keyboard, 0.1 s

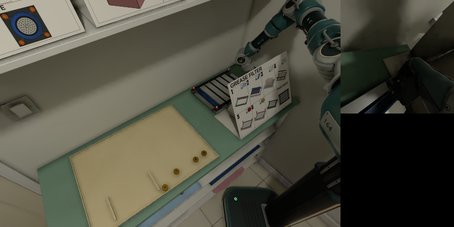R 458 760 844, 0 100 0, 93 0 -37, 5, tips 17 32 106, 18 60 108, 6 45 65, -10 42 58, -22 41 52. Base. Camera 1649, -5 76 65, 100 7 0

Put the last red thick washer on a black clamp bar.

> x2 thumb 0 0 1 index 0 2 1
